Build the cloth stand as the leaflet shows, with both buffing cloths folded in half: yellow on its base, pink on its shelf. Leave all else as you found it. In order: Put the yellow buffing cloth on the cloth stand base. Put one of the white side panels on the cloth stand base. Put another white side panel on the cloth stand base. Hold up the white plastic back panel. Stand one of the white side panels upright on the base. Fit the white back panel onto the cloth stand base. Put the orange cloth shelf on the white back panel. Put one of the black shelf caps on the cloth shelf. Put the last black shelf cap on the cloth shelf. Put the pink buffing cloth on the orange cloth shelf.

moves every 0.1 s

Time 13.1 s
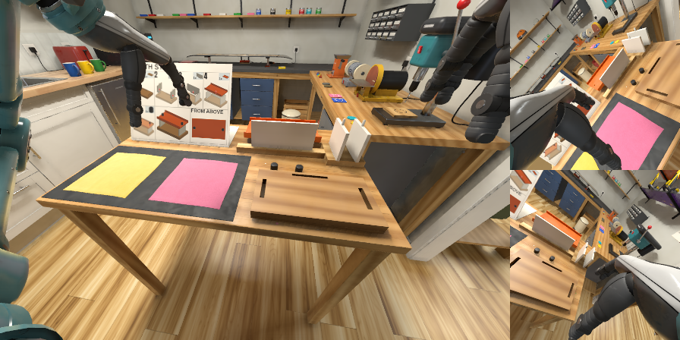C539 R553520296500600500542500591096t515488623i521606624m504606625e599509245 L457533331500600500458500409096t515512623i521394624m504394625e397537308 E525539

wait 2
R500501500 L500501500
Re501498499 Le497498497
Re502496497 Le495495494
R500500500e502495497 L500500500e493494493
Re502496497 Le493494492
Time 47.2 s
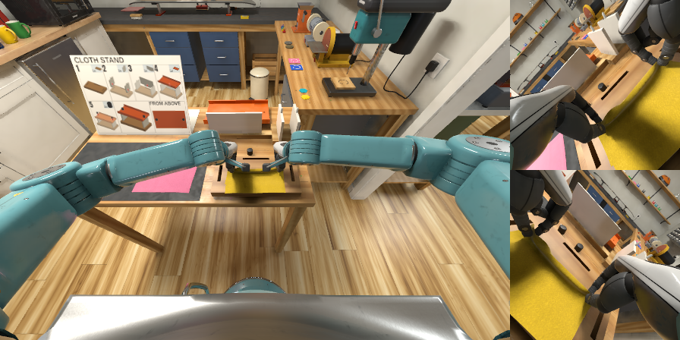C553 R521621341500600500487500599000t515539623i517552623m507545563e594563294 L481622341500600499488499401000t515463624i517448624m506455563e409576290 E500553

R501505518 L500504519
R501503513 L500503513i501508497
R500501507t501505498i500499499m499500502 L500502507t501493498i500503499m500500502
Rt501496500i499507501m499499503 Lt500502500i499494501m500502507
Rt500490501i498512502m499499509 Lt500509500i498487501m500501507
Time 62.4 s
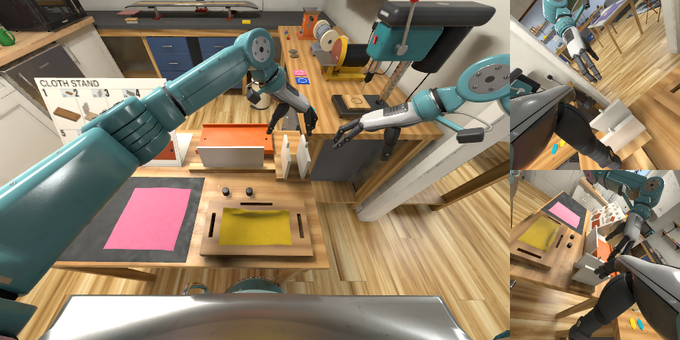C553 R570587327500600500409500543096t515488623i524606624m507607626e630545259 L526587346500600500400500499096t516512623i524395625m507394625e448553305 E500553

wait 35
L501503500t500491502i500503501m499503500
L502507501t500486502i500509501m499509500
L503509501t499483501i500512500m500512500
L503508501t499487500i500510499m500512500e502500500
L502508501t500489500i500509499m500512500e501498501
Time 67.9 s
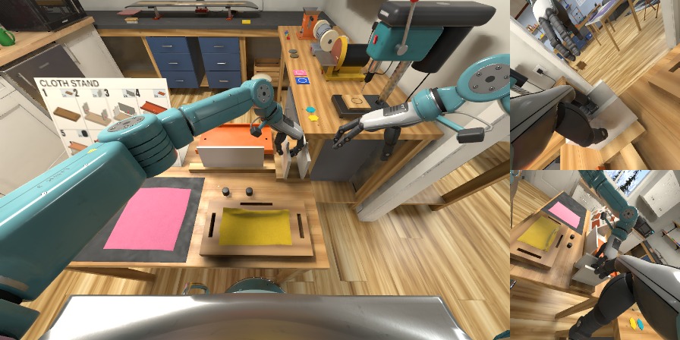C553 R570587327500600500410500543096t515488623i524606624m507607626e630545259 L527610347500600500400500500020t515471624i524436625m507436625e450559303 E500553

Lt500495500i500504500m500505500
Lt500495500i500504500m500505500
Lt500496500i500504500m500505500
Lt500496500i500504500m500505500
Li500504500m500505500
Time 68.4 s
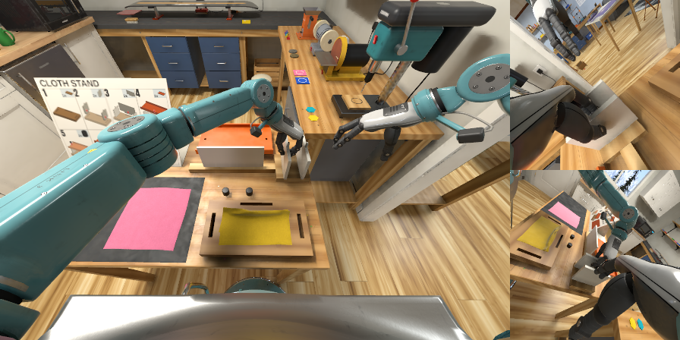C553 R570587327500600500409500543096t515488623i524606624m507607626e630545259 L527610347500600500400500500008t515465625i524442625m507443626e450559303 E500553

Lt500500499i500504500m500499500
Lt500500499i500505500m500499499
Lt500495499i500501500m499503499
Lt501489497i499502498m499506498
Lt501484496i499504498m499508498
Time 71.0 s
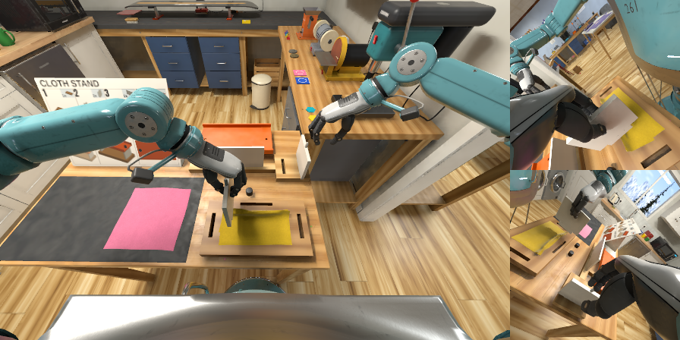C553 R552590340500600499401500516028t515525625i524568626m506569625e615548282 L484594301500600496400500500005t515464625i524444625m507444626e392553287 E500553

R469505520501487500500 L456503478497501500500
R478504515501491500500 L468508483498501500500
R486502509501494500500 L481514490
R494500505 L492512496
R498500502500499500500 L498505500499500501500
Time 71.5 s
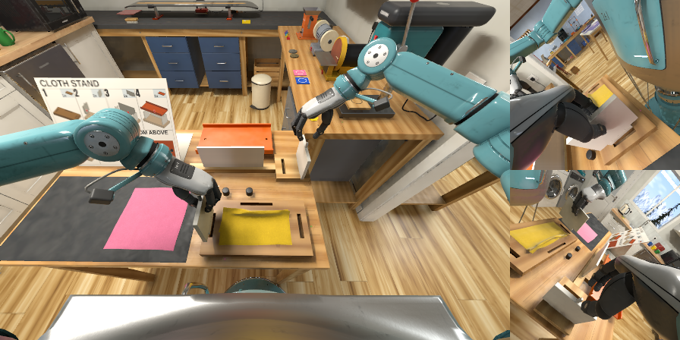C553 R541592348500600500400500500029t515525624i524569625m506569625e603550292 L470599294500600493400500501005t515464625i524444625m507444626e379554274 E500553

L500501500
hold
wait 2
R501500500 Li499505498m499509495
hold
hold
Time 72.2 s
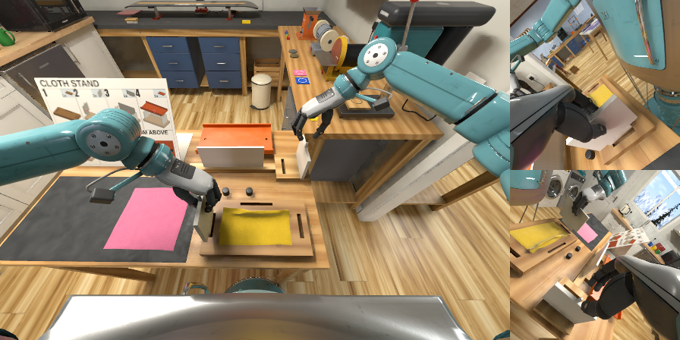C553 R541592348500600500400500499029t515525624i524569625m506569625e603550292 L470599294499600492400499501005t516464625i524444625m507445625e380554274 E500553

hold
L500502501
L501504501
L501505501
L501505502
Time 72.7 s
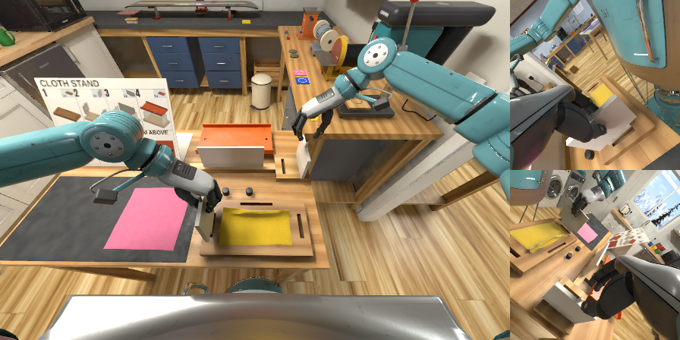C553 R541592348500600500400500499029t515525624i524569625m506569625e603550292 L470600294499600492400499501005t516464625i524444625m507445625e380555274 E500553

L501505502
L501505501
L501504500
L500504499
L500505499
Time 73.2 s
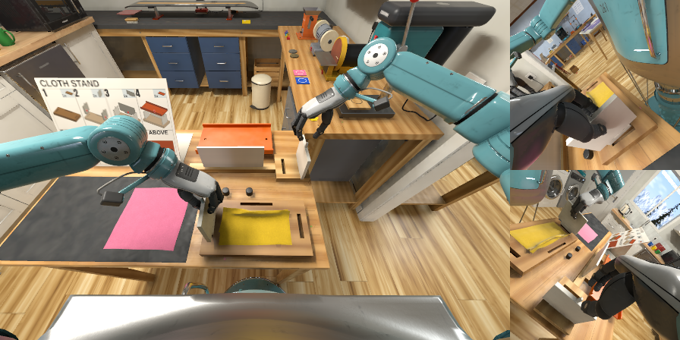C553 R541592348500600500400500499029t515525624i524569625m506569625e603550292 L470603294499600492400500501005t516464625i524444625m507445625e380556274 E500553

L500505500
L500504501500501499500
L499504501500503499500
L499504501500503500500
L499505500500502500500
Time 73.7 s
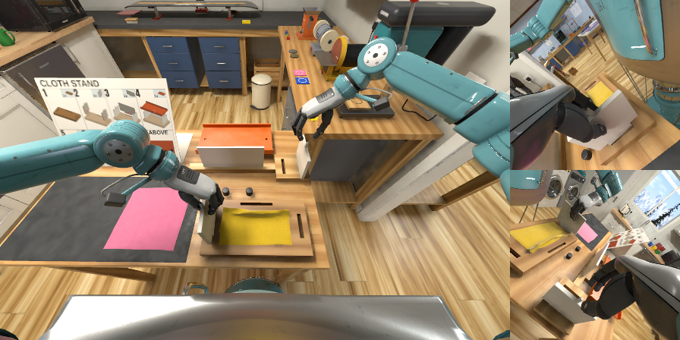C553 R541592348500600500400500499029t515525624i524569625m506569625e603550292 L470605295500600492400500504005t516465625i524444625m507445625e380558274 E500553

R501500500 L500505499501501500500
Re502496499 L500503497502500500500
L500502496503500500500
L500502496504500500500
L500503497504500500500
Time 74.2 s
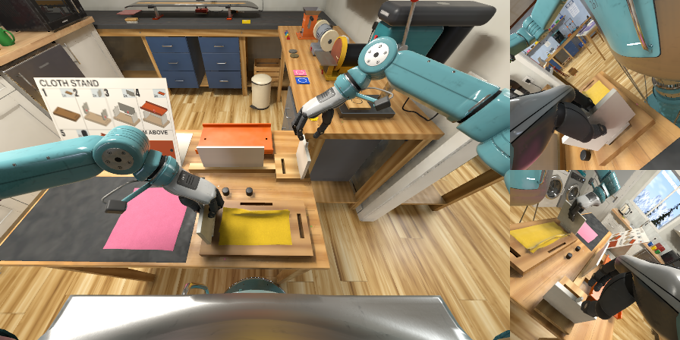C553 R541592348500600500400500499029t515525624i524569625m506569625e603548292 L470607294500600496400500505005t516465625i524444625m507445625e380558273 E500553

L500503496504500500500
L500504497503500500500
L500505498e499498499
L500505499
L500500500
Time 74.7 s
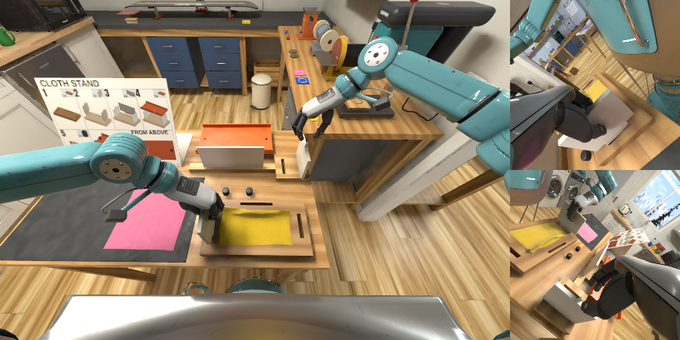C553 R541592348500600500400500499029t515525624i524569625m506569625e603549292 L470608293500600501400500505005t516465625i524444625m507446624e379558272 E500553

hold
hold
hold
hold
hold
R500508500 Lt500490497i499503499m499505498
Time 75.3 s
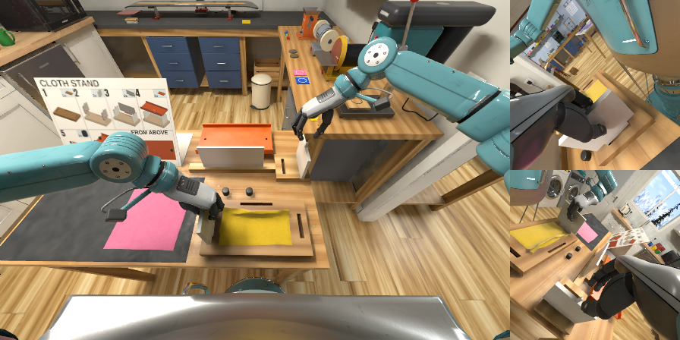C553 R541592348500600500400500499029t515525624i524569625m506569625e603549292 L470608293500600501400500505005t516465625i524444625m507446624e379558272 E500553

R501517500t500501500i500499500m500499500 Lt500498500i500501500m500501500
R501525500 Lt500501500i500499500m500499500
R501528500t500502500i500497500m500497500 L500499500t500501500i500498500m500498500
R500528500t500504499m500498499 L499492499t500501500i500498500m500498500
R499525501t500502500m500498500 L499484499t500502500i500497500m500497500
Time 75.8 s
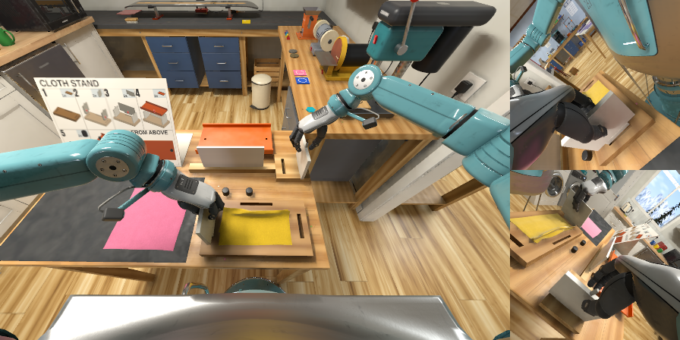C553 R541606348500600500400500499024t515527624i524566625m506567625e603555291 L470606292500600501400500505010t516467625i524442625m507443625e379557272 E500553

R500519500t500503500i500499500 L500474500t500506499i500493500m500493500
R500512500t501506499i500497499m500497499 L500468500t500510499i500488500m500488500
R500506500t500503500i500495500m500496500 L500469500t500508499i500491500
Rt500503500m500495500 L500474500m499493500
Rt499502501i500496501 L500482500
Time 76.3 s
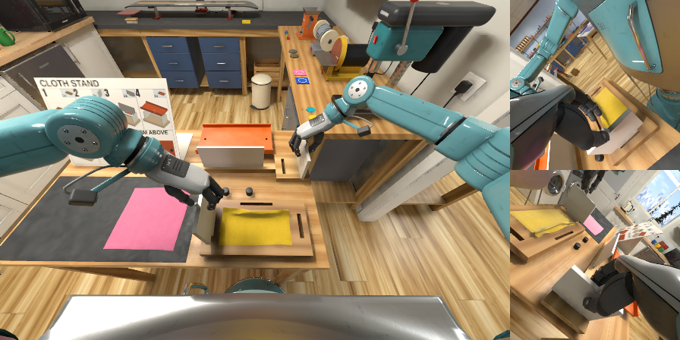C553 R541610348500600500400500499015t515532624i524562625m506562625e602558291 L470591292500600501400500505030t515476624i524431625m507431625e379551273 E500553

Ri500495500m500495500 L500489500i500499500
Rt500504500i500494500m500495500 L501495500
Rt500505500i500493500m500495500
Rt500505500i500494500m500495500
Rt500500499i500499499m500495500
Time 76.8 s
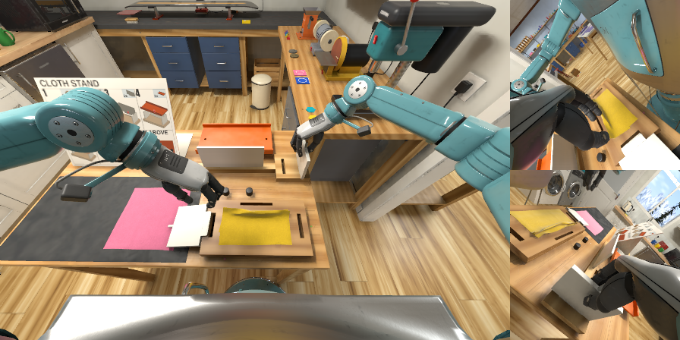C553 R541610348500600500400500499007t515534625i525556627m506556626e602558291 L470589292500600501400500505031t515477624i524430625m506430625e379550274 E500553

Rt501506498i499496498m500498499
Rt501512496i498495498m500498498
Rt502517495i498493498m499496497
Rt501515495
Ri498492497m499494497
hold
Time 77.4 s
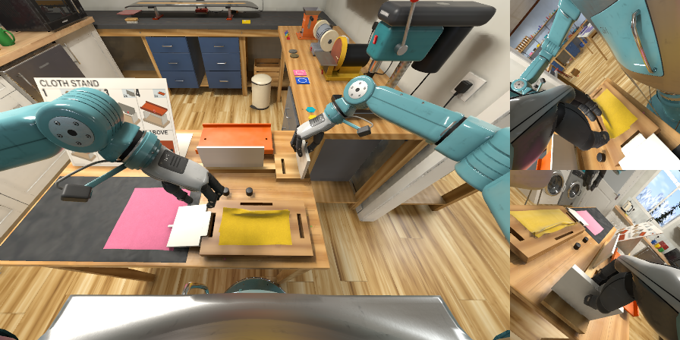C553 R541610348500600500400500499005t515536624i524555626m506556625e602558291 L470589292500600501400500505031t515477624i524430625m506430625e379550274 E500553

R500498500 L500500500500499500500
R500490500 L500501503500497500500
R500479500e502488502 L501502508500493500500
R500471498e504483501 L503502514500489500500
R500468493 L504501518500485500500
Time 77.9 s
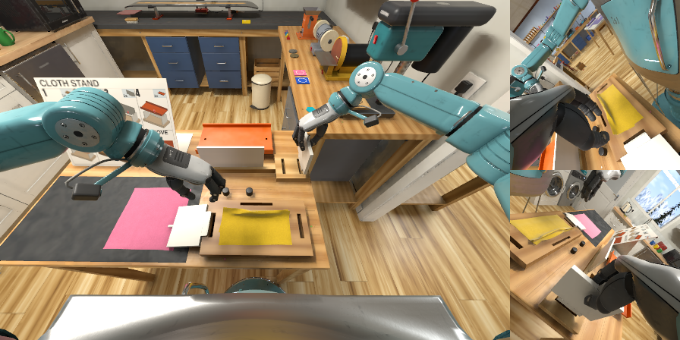C553 R541601347500600500400500499005t514535624i523555626m506556625e603553291 L471590297500600501400500492031t515477624i524430625m506430625e379550274 E500553

R497473479499500500500 L504501521500483500500
R495482465498500500500 L504502521500482500500t500499500
R493492456498500500500 L504503521501482500500t500495500i500501500m500502500
R493498453498501500500 L504502521501482500500t499500500i500499500m500499500
R492500452497501500500e520497481 L503502522500482500500i500501500m500500501
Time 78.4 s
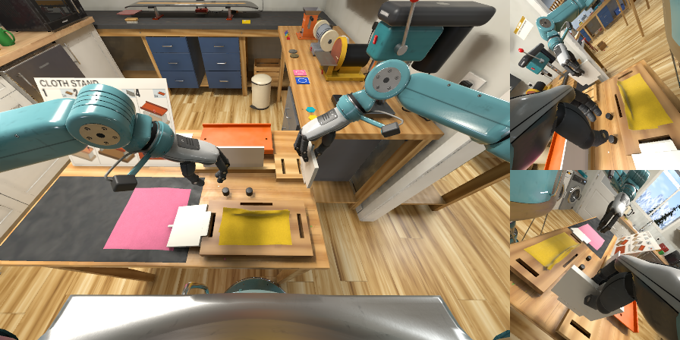C553 R538594326501600498400501500005t514535624i523555626m506556625e613550284 L473591308500600500409500460029t515475624i524430625m506431625e382551278 E500553

R492500451497500501500e517495483 L503502522500482500500t500502500m500499500
R492500451497500501500 L503503522501482500500i500501500
R493500451497500500500 L504503521501482500500i500499500m500501500
R493502453497500500500 L505503521500482500500i500500501
R493505458 L504503521500482500500
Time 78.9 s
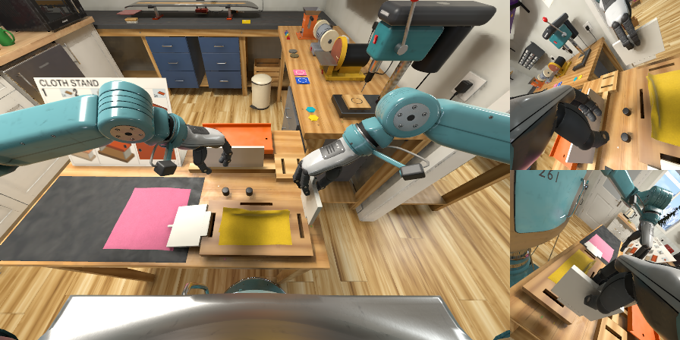C553 R534594302501600494400501501005t514535624i523555626m506556625e621549275 L475592319499600500425500434031t515476624i524430625m506431625e387552283 E500553

R495510471498500501500 L503503521501482500500i500501500
R498513484 L503504521501483500500
R500509494499500500500 L503504521500483500500
R500503499 L504503521500482500500t500499500
L503502521501482500500
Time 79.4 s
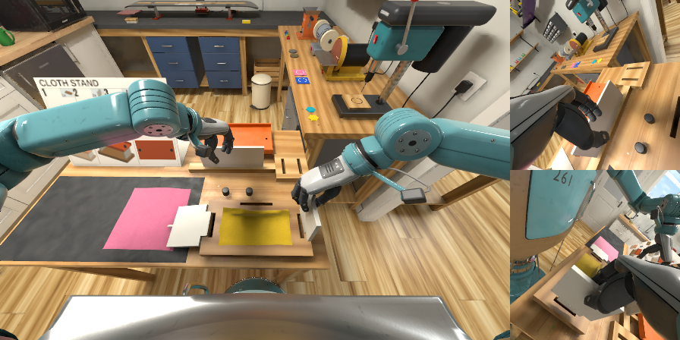C553 R533599294500600492400500501005t514535624i523555626m506556625e623551272 L477594331500600500454500411030t515476624i524431625m506431625e394554289 E500553

L503502521501482500500e516499512
L504502521500482500500
L505502521500482500500
L505503520500483500500
L505503519501484500500
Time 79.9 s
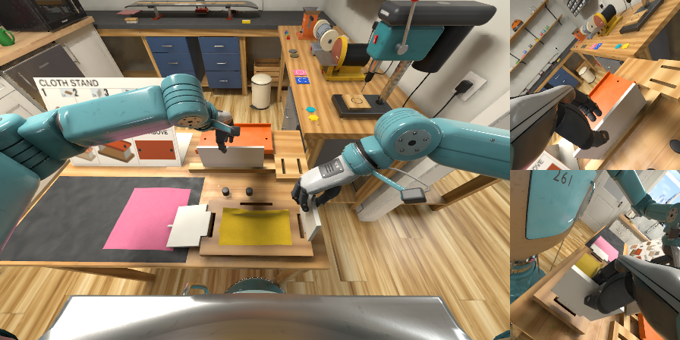C553 R533599294500600492400500501005t514535624i523555626m506556625e623551272 L479595343500600500486500401029t515475624i524431625m506431625e404555296 E500553

L504502515501486500500
L503501511500490500500
L502501508500494500500
L501501505500496500500
L500501502
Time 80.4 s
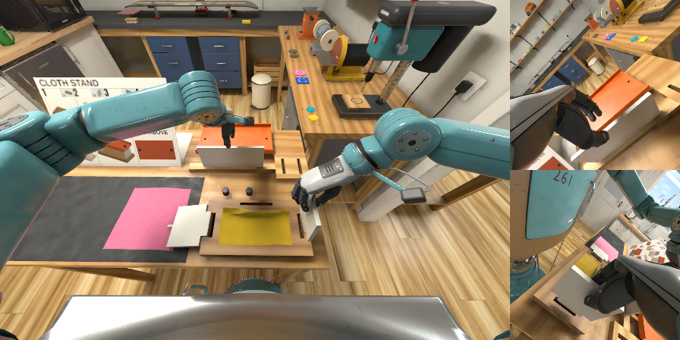C553 R533599294500600492400500501005t514535624i523555626m506556625e623551272 L480596347500600499500499400029t515475624i524431625m506431625e411555299 E500553

hold
hold
R500501499
R499503498
R499504498
R499504498
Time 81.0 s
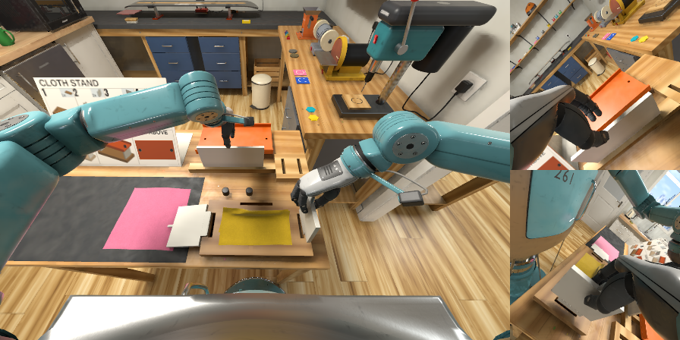C553 R533600293500600492400500501005t514535624i523555626m506556625e623551272 L480596347500600500500500400029t515475624i524431625m506431625e411555299 E500553

R499503498
R499503498
R499504498
R499504499
R500504500
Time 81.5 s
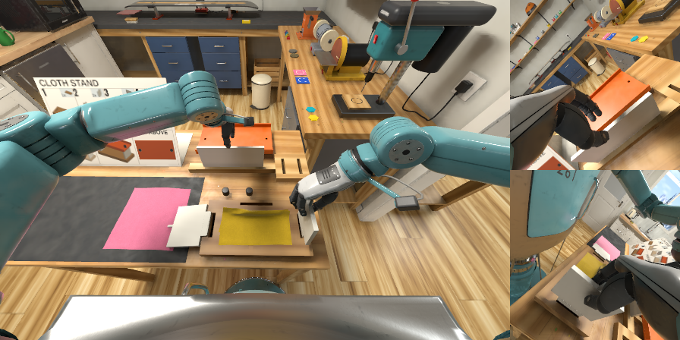C553 R532602292500600492400500501005t514535624i523555626m506556625e623552272 L480596347500600500500500400029t515475624i524431625m506431625e411555299 E500553

R500504500
R500504500
R500504500
R501504500500501501500
R503502501500502503500
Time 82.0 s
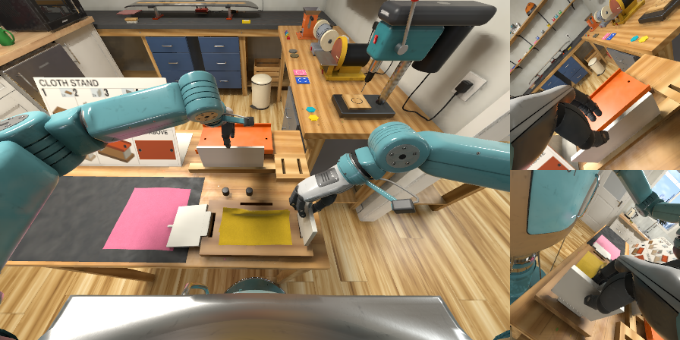C553 R533604292499600492400499502005t514535624i523555626m506556625e623553271 L480596347500600500500500400029t515475624i524431625m506431625e411555299 E500553

R503502501500502504500
R501503500
R500505499501501500500
R500505498502500500500
R500504496503500500500
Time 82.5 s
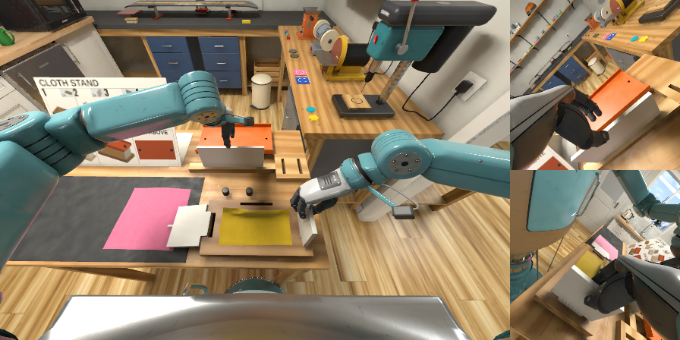C553 R533606292496600494400496503005t514535624i523555626m506556625e624554268 L480596347500600500500500400029t515475624i524431625m506431625e411555299 E500553

R500505496504500500500
R500505497503500500500
R500505498
R501505499
hold
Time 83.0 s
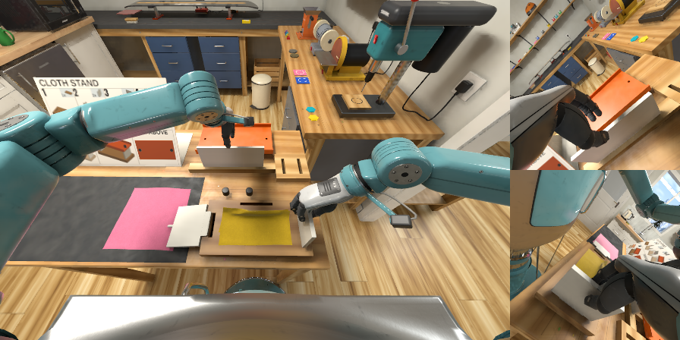C553 R533609291496600498400496503005t514535624i523555626m506556625e625555267 L480596347500600500500500400029t515475624i524431625m506431625e411555299 E500553

hold
R500500500500500500500
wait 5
Rt501507498i500496499m500497499 L500509500
Rt501500500i500499500m500499500 L500519500t500499500i500501500m500502500
Rt500499500i500501500m500501500 L500526499t500497499i500502499m500502499
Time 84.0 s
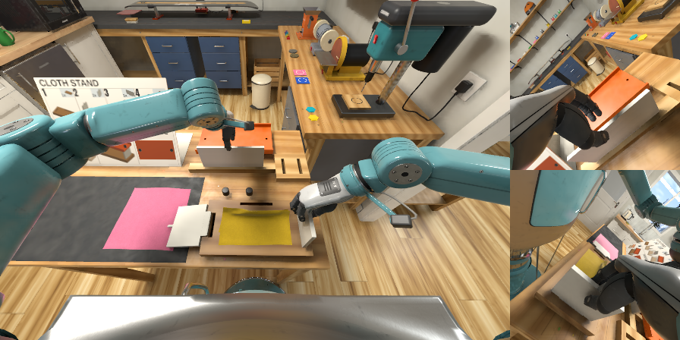C553 R533608291496600498400496503006t514535624i524555626m506556625e625555267 L480600347500600499500499400029t515475624i524431625m506431625e411558298 E500553

R500499499t500499500i499502500m500502500 L500528499t500499500i500502500m500502500
R500493500t500498500i500503500m500503500 L501528499t500498500i500501500m500501500
R500484501t500498500i500503500m500503500 L501526499t500495499i500502500m500502499
R500473501t500492500i500510500m500508500 L500519500t500501500i500499500m500501500
R499467501t501491500i500512499m500511500 L499512500t500498500i500501500m500502500
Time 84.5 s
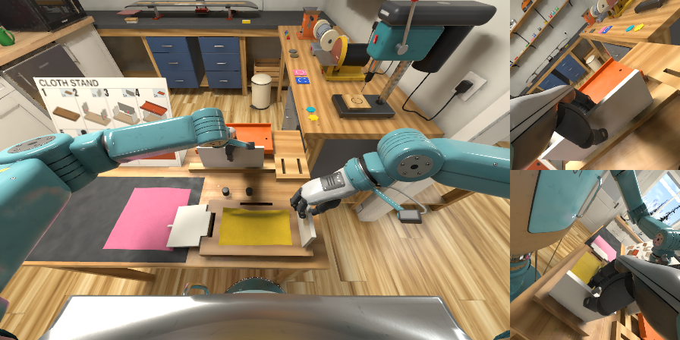C553 R533602291496600498400496503015t514531624i523560626m506561625e625552267 L481613347500600499500499400022t515471623i524434625m506434625e411565297 E500553

R499469500t501493500 L500506500t500501501m500501501
R499475499 Lt500497500i500504500m500504500
R500483499 L500500500t500497500i500504500m500505500
R500489500 Lt500496500i500504500m500505500
Li500504500m500505500
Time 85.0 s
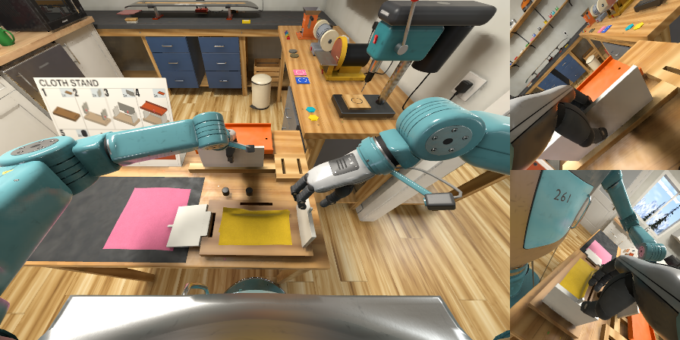C553 R533590291496600498400496503031t515524624i523570625m506570625e625548268 L480615347500600500500500400016t516469624i524437625m506439625e411566296 E500553

R500499500 Lt500497500i500504500m500505500
Lt500497500i500504500m500505500
Lt500496500i500505500m500505500
Li500505500m500505500
Lt499501500i500505500m500501500
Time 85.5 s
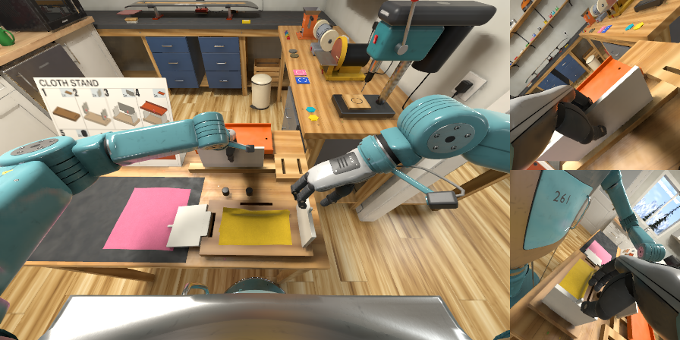C553 R533589291496600498400496503031t515524624i523570625m506570625e625548268 L480615347500600500500500400006t516466624i524444625m506445626e411566296 E500553

Li500505500m500500499
Lt500498500i500501500m500502499
Lt500492498i499501499m500504498
Lt501488497i499502498m500506498
L500499500t501488496i499504498
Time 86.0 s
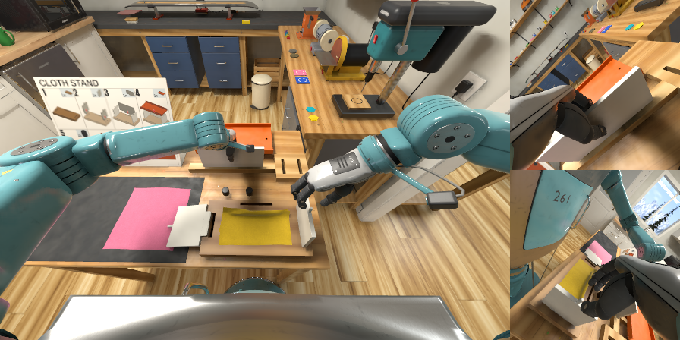C553 R533590291496600498400496503031t515524624i523570625m506570625e625548268 L480615347500600500500500400004t515465624i524446625m507446625e411566296 E500553

R502499504500503500500 L499490500m499506498e498492502
R503499508500507499500i500499500 L499479499m499507497e498487503
R504499513500512499500 L502471498t501490497e499485504
R505499517500515499500t500501500m501499500 L506467494e502485505
R506499519500517499500 L512472482e506489506
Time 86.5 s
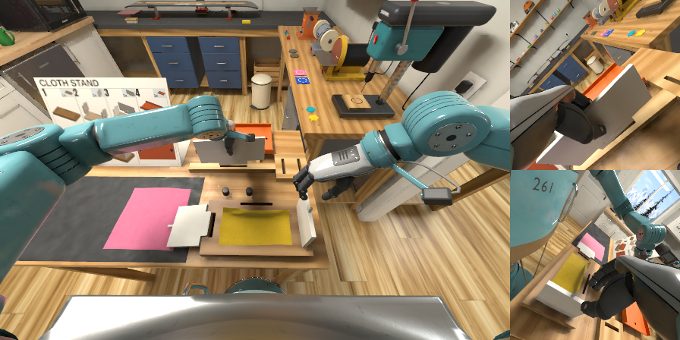C553 R534589296497600498401497516031t515524624i523569625m506570625e626547267 L481606346500600500500500400003t516465624i524446625m507447626e411560298 E500553

R507499520500518500500i500501500m501500500 L519480469e511494506
R507499521501519500500i500499500m500499500 L525491462e518500507
R507498521501519499500 L529498459e524503507
R507498520500518499500 L529501458
R506497520500518499500t500501500 L528500459499500502500e531497509
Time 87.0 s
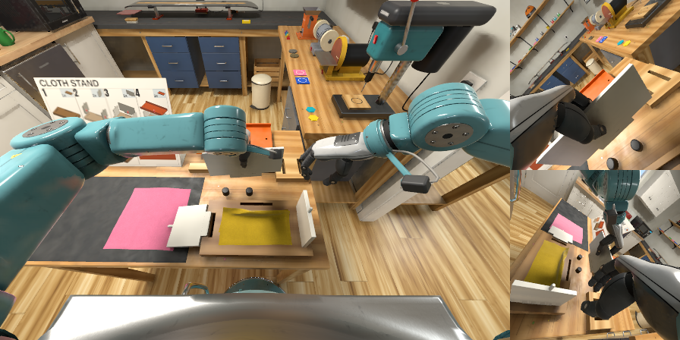C553 R538589308497600499414498551029t515525624i523568625m507568625e626546267 L494599326500600500500500400003t516465624i524446625m507447626e421560301 E500553

R506498520500519499500 L525500459499501504500e535483511
R506498520501519499500i500501500 L521502461500501506500e536473511
R506498519501518499500i500499500 L513508473500501505500e527478507
R507498519500518499500t500501500m500499500 L506513486499500503500e515487503
R506498520500518499500t500504499i500499500m500498499 L501510495499500501500e505494501
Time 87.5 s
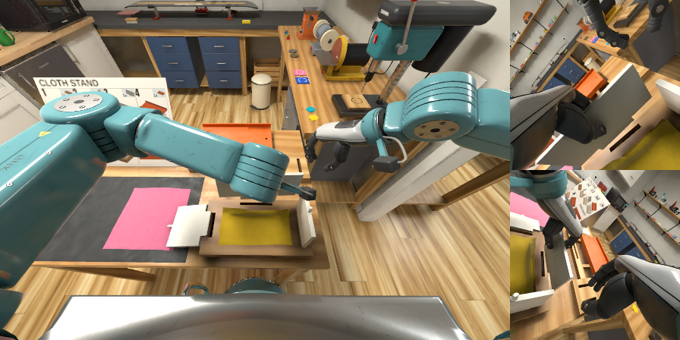C553 R542587318499600500437499578028t515525624i523568625m507568625e624546270 L503602309492600500499500400003t516465624i524446625m507447626e436550306 E500553

R505498520500517499500t500501500m500499500
R505499516500514499500
R503499511501510499500 L500500500
R502499507501507499500
R502500504500504500500
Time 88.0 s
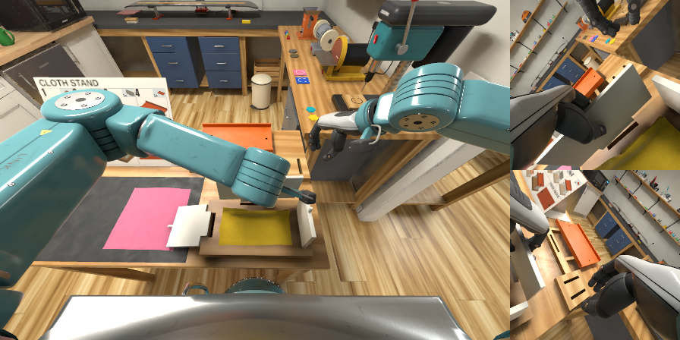C553 R544587326500600500457500590026t515526624i523568625m507567625e622546274 L503603309492600500499499400003t516465624i524446625m507447626e436550306 E500553

hold
hold
hold
L500502499501502501500
L500504498502504502500
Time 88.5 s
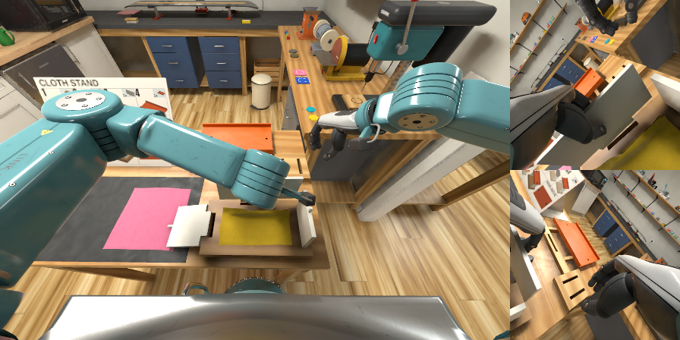C553 R545587326500600500458500591026t515526624i523568625m507567625e622546274 L503604309491600501497500400003t516465624i524446625m507447626e436550305 E500553

L500504497502505502500
L500504497502504501500
hold
L500500499501501500500
hold
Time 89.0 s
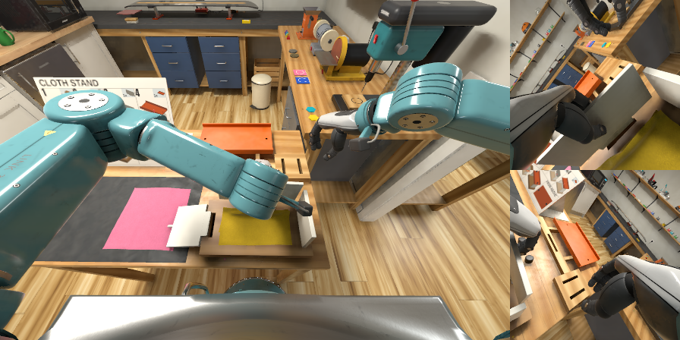C553 R545587326500600500458500591026t515526624i523568625m507567625e622546274 L503605308490599504492503400003t516465624i524446625m507447626e437550305 E500553

hold
L500500500
L500501501
L499503502
L499503501
L499503500i499504499m499507496
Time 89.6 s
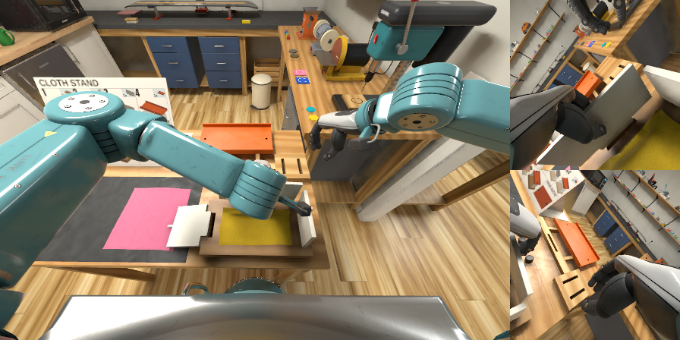C553 R545587326500600500458500591026t515526624i523568625m507567625e622546274 L503606308490599504492503400003t516465624i524446625m507447626e436551305 E500553

L500503500
L500504500
L500504500
L500504500
L500504500
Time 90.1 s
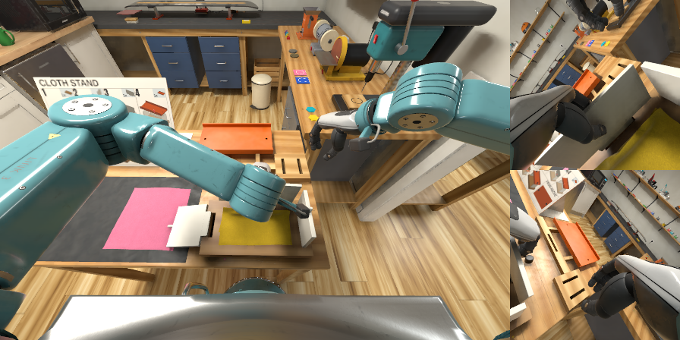C553 R545587326500600500458500591026t515526624i523568625m507567625e622546274 L502608308490599504492503400003t516465624i524446625m507447625e436552305 E500553

L500505500
L500505500499499499500
L500505500
L498505500500500498500
L497505499500501497500
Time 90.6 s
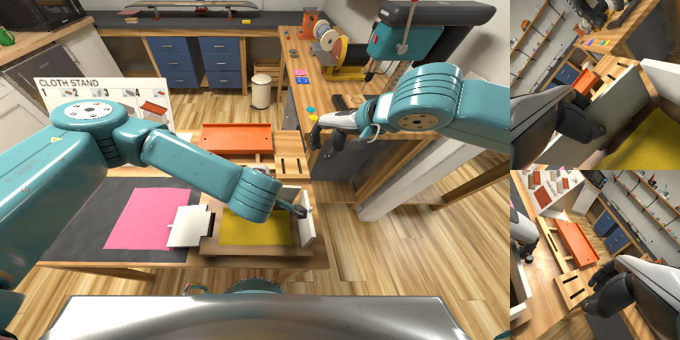C553 R544587326500600500458500591026t515526624i523568625m507567625e622546274 L502611309493600504493503400003t516465624i524446625m507447625e435554305 E500553

L500500500500500500500
L501499500500499501500
L501500500500500500500
hold
hold
